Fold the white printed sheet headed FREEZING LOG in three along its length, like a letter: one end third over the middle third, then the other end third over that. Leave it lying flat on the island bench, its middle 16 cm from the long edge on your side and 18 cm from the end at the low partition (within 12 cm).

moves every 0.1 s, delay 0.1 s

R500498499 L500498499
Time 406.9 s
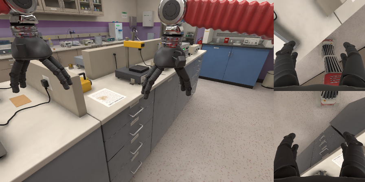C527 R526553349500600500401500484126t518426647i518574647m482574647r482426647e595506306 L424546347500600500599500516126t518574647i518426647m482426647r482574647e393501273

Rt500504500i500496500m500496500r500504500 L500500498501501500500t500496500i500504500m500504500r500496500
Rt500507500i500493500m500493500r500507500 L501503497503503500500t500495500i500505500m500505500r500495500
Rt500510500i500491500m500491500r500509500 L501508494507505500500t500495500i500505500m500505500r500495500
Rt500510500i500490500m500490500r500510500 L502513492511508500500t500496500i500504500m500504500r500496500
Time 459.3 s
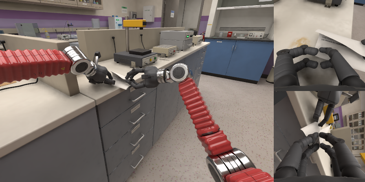C527 R493559394417528548488407534000t519492648i518507648m482507649r482493648e569594308 L463564403522561576596499473002t500507646i518489608m482489609r482511608e406522289

R495503492513500490500 L501503499
R496502493508500494500 L501501499
R497500495504500497500 L501496498
L501490497t499506502
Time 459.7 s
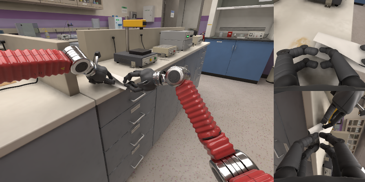C527 R491561391421531553474405518000t519492648i518507648m482508649r482493648e571595306 L463564403521561576596499473003t500508647i518489608m482489609r482511608e406522289

L499481494501500500500
L498473491504500499500t500494500
R500498499 L499469490509500498500t500490499
L500464492513500496500t501491499
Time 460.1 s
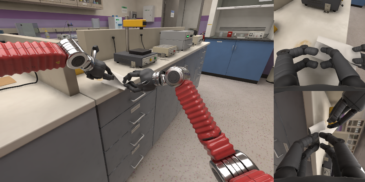C527 R491561390421531553474405517000t519492648i518507648m482508649r482493648e571595306 L463555400522558579596500473003t499508648i518489608m482489609r482511608e404519286

L500467494514500496500t501495499
L501474496511500497500t500497499
L501485498506500498500
Le498499498
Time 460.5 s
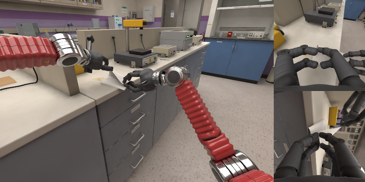C527 R491561391421531553474405517000t519492648i518507648m482508649r482493648e571595306 L463543398524542587596500473000t500501647i518489608m482489609r482511608e399516282

L500498499
hold
hold
L503499504
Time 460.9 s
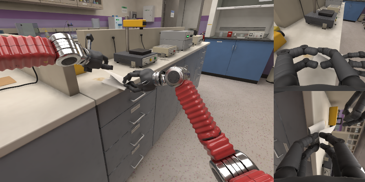C527 R491561391421531553474405517000t519492648i518507648m482508649r482493648e571595306 L463542398524541588596500474000t500500647i518489608m482489609r482511608e398515282

R499498498 L508499509
R498497496 L514501517
R497497495 L517503521
R497497495 L512508515
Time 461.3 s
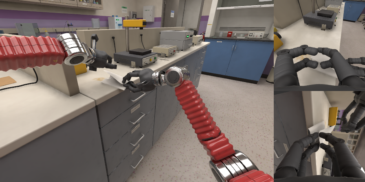C527 R490561390421531553474405517000t519492648i518507648m482508649r482493648e571596306 L467543404524541588596500473000t500500647i518489608m482489609r482511608e403516285

R498497495 L506514507501500500500
R498497495 L501518501e501510505
R499498497 L500520498e497509502
L499521497e496510502
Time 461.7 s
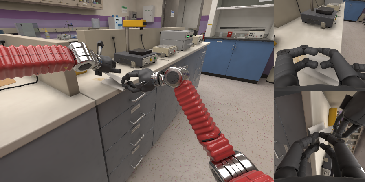C527 R489561388421531553474405517000t519492648i518507648m482508649r482493648e571596306 L470550407524541588596500473000t500500647i518489608m482489609r482511608e408520289

R499498499e496502500 L498520497
L499514497
L500509498
hold
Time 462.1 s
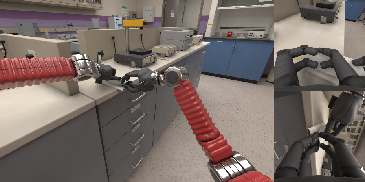C527 R489560388421531553474405518000t519492648i518507648m482508649r482493648e570596306 L469558406524541588596500473000t500500647i518489608m482489609r482511608e406525289

L500500498
hold
hold
hold
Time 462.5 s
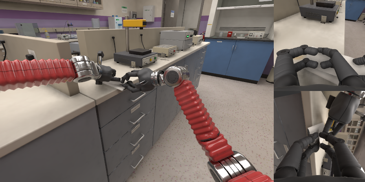C527 R489560388421531553474405517000t519492648i518507648m482508649r482493648e570596306 L469559406524541588596500473000t500500647i518489608m482489609r482511608e406525289

L500499499
L500501499
L500504499
L500505499
R500500499 L500506500
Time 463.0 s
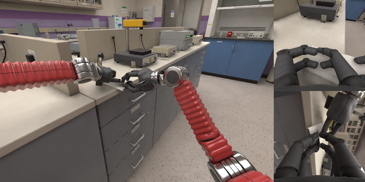C527 R489560388421531553474405517000t519492648i518507648m482508649r482493648e570596306 L469561406524541588596500473000t500500647i518489608m482489609r482511608e405526289

L500506500
R500501499 L500505499
L500502499
L500500499
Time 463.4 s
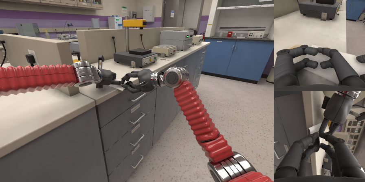C527 R489561388421531553474405517000t519492648i518507648m482508649r482493648e570597306 L469563406525540588596500473000t500500647i518489608m482489609r482511608e405528290

R501499499
Lm500500499
hold
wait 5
Lm500500501
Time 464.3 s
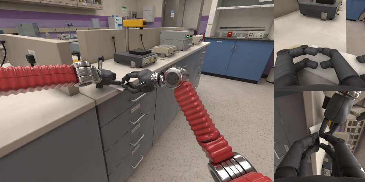C527 R489561388421531553474405517000t519492648i518507648m482508649r482493648e570597306 L469563406525541588596500473000t500500647i518489608m482489608r482511608e405528290

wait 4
Rr500520489
Rt500511494i500485492m500484491r500514492
Rt500501497i500498497m500497496r500502497
Rt500494499i500507499m500506498r500494499
R500498499t500493499i500509499m500508498r500492499
Ri500509500m500508500r500492501
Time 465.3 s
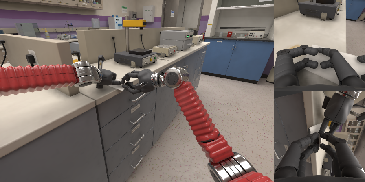C527 R489561388421531553474405517004t518489647i518509646m482509646r482490646e570597306 L469563406525541588596500473000t500500647i518489608m482489608r482511608e405528290

Ri500504500m500504500r500496501
hold
hold
R503498497
R506498495
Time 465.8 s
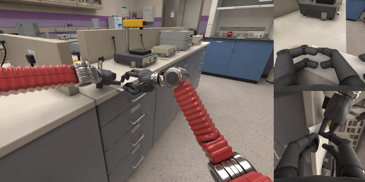C527 R489561388421531553474405517015t518485646i518515646m482515646r482485647e570597306 L469563406524541588596500473000t500500647i518489608m482489608r482511608e405528290

R511498492
R514497489499500501500
R515494489495500504500
R512491491490501508500
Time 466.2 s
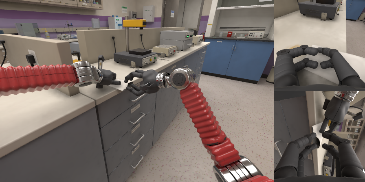C527 R494561384421531553475405519015t518485646i518515646m482515646r482485647e573598304 L469563406524541588596500473000t500500647i518489608m482489608r482511608e405528290

R508486494482503514500
R505482496474504519500 Lm500500499
R502480499469504523500
R500481504467504524500
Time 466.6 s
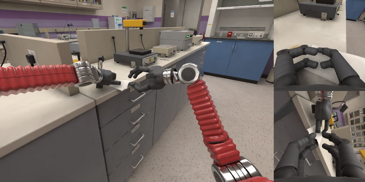C527 R498554382416527547499413549015t518485646i518515646m482515646r482485647e572599304 L469563406524541588596500473000t500500647i518489608m482489608r482511608e405528290

R491486515469504523500
R482491527472504521500
R474496537473504521500 Lm500500501
R470498542474504520500
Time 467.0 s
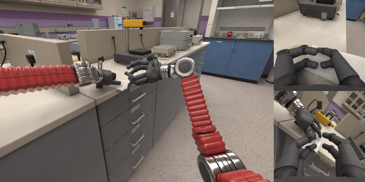C527 R492549391411518541527449582015t518485646i518515646m482515646r482485647e562594307 L469563406525541588596500473000t500500647i518489608m482489608r482511608e405528290

R469500544475504519500
R470500541477504517500
R477500532482504513500
R485499521489503508500
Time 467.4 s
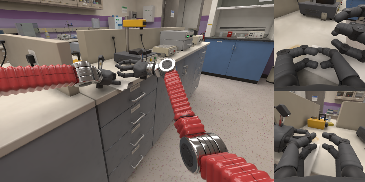C527 R479549409408509539539491592015t518485646i518515646m482515646r482485647e548582312 L469563406524541588596500473000t500500647i518489608m482489608r482511608e405528290

R494499510495502504500
hold
hold
hold
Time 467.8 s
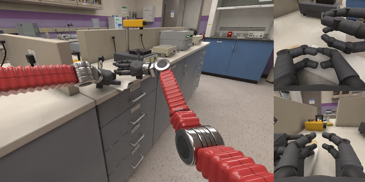C527 R476550413409507540541500591015t518485646i518515646m482515646r482485647e544576314 L469563406524541588596500473000t500500647i518489608m482489608r482511608e405528290

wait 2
Rt500504501i500499501m500500501
Rt500516501i500496502m500496502r500502503
Rt500535496i500496507m500496507r500499507
Rt500545487i500495507m500495507r500506507
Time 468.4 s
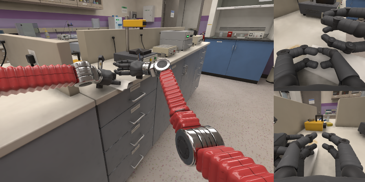C527 R476550413409507541541500591008t518490648i518514647m482515647r482485648e544576314 L469563406524541588596500473000t500500647i518489608m482489608r482511608e405528290

Rt500539484i500495505m500496505
Rt500527485i500489501m500496502
Rt500521485i500482499m500498501r500502501 Lm500499500
Rt500515489i500481499m500498500r500502500
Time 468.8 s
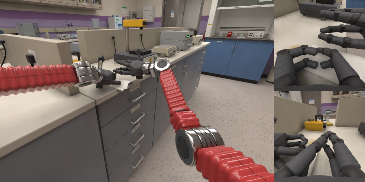C527 R476550413409507541541500591000t518522644i518531658m482511655r482489655e544576314 L469563406524541588596500473000t500500647i518489608m482489608r482511608e405528290

Rt500514488i500481499
R498501501i500483499r500502500
R494505503t500518485
R491510505500501500500t500519484
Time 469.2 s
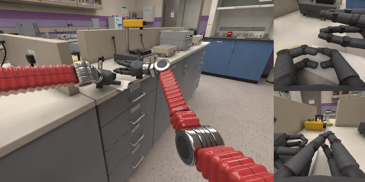C527 R476550413409507541541500591000t518519645i518530658m482509655r482491655e544576314 L469563406524541588596500473000t500500647i518489608m482489608r482511608e405528290

R490516506t500518484i500489499
R492518504t500519483 Lm500500501
R496515502t500520481i500489499
R499511500t500518483
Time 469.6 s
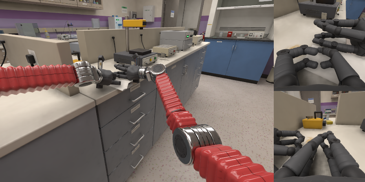C527 R472557415409507541542500591000t518518645i518530658m482509655r482491656e542575314 L469563406525541588596500473000t500500647i518489608m482489608r482511608e405528290

R500507499t500519482
R500506499t500520483i500488499r500498500
Rt500520484i500488499 L500498500t501500500
R500503500t500521484i500487499r500498500 L500493499
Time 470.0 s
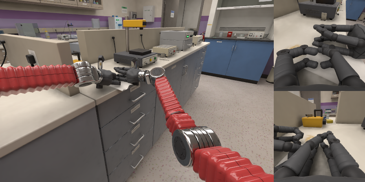C527 R472560416409506542542500591000t518517644i518529658m482509655r482492655e542576313 L469563407524541588596500473000t500500647i518489608m482489609r482511608e405529290

R500499499t500521485i500487499 L499486498
R500494499t500522484e500500500 L497477492500500500500e497483494
R500492499t500523484i500486499r500498500e499496501 L495469484498500500500
R500489498t500521485r500499500 L493465471496500501500m500500499
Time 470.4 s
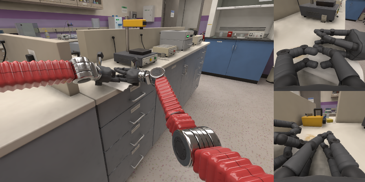C527 R472560415409507542542500591000t518518645i518529658m482509655r482490655e542576313 L469558405524541588596500473000t501500647i518489608m482489609r482511608e404524288

R499485496t500519486i500486499r500501500 L491466457494500502500
R495487492t500518487i500481498r500501500 L490470448492500503500
R491490487t500517488i500482499 L490471444491500503500
R488494482t500517487i500486499 L490471441490500503500
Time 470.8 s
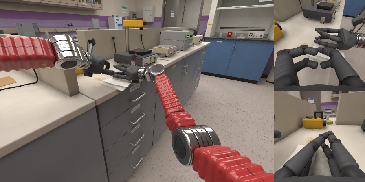C527 R471555414409507542542500591000t518519645i518530658m482509655r482490655e541576313 L465545389523548585596500474000t501500647i518489608m482489608r482511608e396512278

R486495479t500517486 L489473442489500503500e481476466
R485497479 L482477445488500503500
R486499480t500516486i500488499 L473482450485499503500
R488503484t500517485 L463487451482497504500
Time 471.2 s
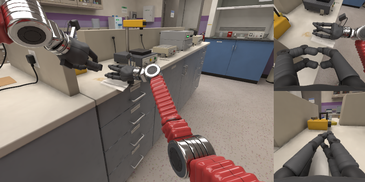C527 R465554406409507542542500591000t518518645i518530658m482509655r482490655e538583310 L459534364521561577597500474000t501500647i518489608m482489608r482511608e386502263

R493507489t500520481 L456491452480496505500
R497510494t500517484 L455494454479497505500e484498473
R498512497t500517484i500489500 L456495457480497505500
R499510499t500516484i500488499 L463495464483497504500
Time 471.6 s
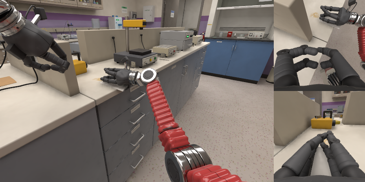C527 R462557401409507542542500591000t518518644i518529658m482509655r482490655e537589306 L441531342513581558598499479000t501500647i518489608m482489608r482511608e378501250

R500506499t500518484i500490499 L474496475488498503500
R501503499t500520484i500491500 L485498486493499502500
Rt500516489i500490500 L494498494
R501499500t500517488 L498498498
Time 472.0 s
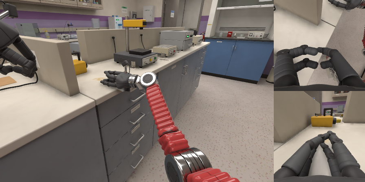C527 R461560401409507542542500591000t518522641i518532658m482509655r482491655e537590305 L429530330509590543598500481000t501500647i518489608m482489608r482511608e375502245

R500497500t500516488i500487500
R500493499t500517488i500478499
R500490499
R502488499t500515488
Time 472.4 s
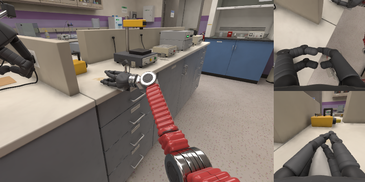C527 R461560401409507542542500591000t518524642i518534658m482509655r482491655e537590305 L429530330508590542598500482000t501500647i518489608m482489608r482511608e375502244

R505488499500502500500t500514489i500477498
R513489498501506501500t500514490
R524491496501512501500t500514489
R532494496501516502500t500513489i500478499
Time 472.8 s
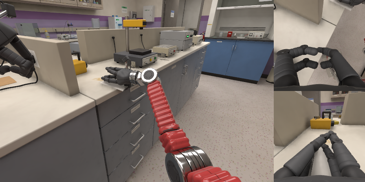C527 R464555401411506545545500589000t518524643i518534658m482509655r482491655e537591305 L429530330508590542598500482000t501500647i518489608m482489608r482511608e375502244

R535495496501518502500t500511490i500479499
R532497496501516502500t500511489
R523497497501511501500t500512488i500479499
R513498498501506501500t500513487i500481499
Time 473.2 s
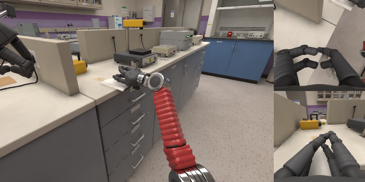C527 R479554400425504566566500575000t518523643i518533658m482509655r482491655e539601299 L429530330508590542598500482000t501500647i518489608m482489608r482511608e375502245

Ri500482499
R501499499500501500500t500514486
R500498499t500517483i500483499
Rt500513486i500484499
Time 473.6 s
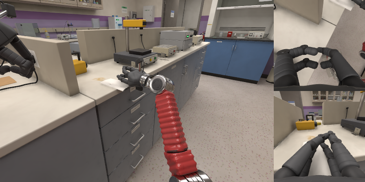C527 R482554400429503570570500571000t518521642i518532658m482509655r482491655e539603297 L429530330508590542598500482000t501500647i518489608m482489608r482511608e375502245

Rt500514486
R500500499t500516483i500485499
R499504498501500500500t500515484
R499508498t500514485i500491500
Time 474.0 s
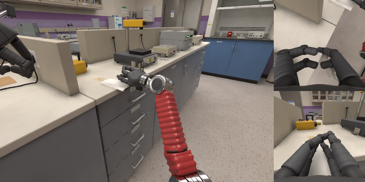C527 R482554400429503570570500571000t518520641i518531658m482509655r482491655e539603297 L429530330508590542598500482000t501500647i518489608m482489608r482511608e375502245

R500510499i500487499
R500510499t500514486i500492500
R500509499t500514487i500488499
R499505500t500516487i500491500
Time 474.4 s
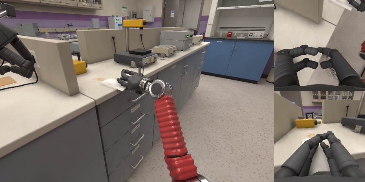C527 R482558400429502570570500571000t518518641i518530658m482509655r482491655e540606295 L429530330508590542598500482000t501500647i518489608m482489608r482511608e375502245

R498502501t500517488i500485499
R494500503t500518488i500489499
R489499507t500518488
R486499510t500518488i500482499
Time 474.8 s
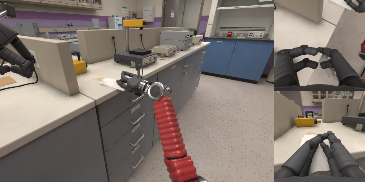C527 R480560401429502570570500571000t518520642i518531658m482509655r482491655e539606295 L429530330508590542598500482000t501500647i518489608m482489608r482511608e375502245

R483499511t500519487i500485499
R482499511i500480499
R483499510t500517488
R488499507t500515489i500477498
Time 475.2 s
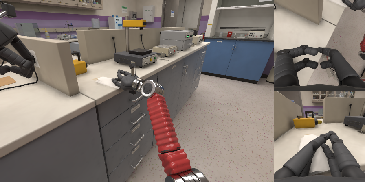C527 R473560406429502570570500571000t518525642i518535658m482509655r482491655e536601297 L429530330508590542598500482000t501500647i518489608m482489608r482511608e375502245

R493500504t500514490i500476498m500500501r500501500
R497500502t500512491
R499501500m500499500
Ri500475498m500498499
